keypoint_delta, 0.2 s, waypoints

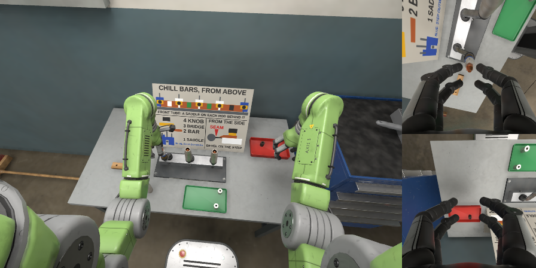R 324 619 342, 0 100 0, -100 0 8, 40, tips 18 -28 147, 18 28 147, -18 28 146, -18 -28 146. L -182 661 385, -1 100 0, 20 0 -98, 24, tips 19 20 147, 18 -20 147, -18 -19 147, -18 19 147. Base. Head 5 55. Camera 1643, 0 82 57, 100 0 0

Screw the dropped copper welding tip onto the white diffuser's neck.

R500500500t500500500i500500500m500500500r500500500 L501499497505501506494501494i500500500m500500500r500500500 B500500500 E500500
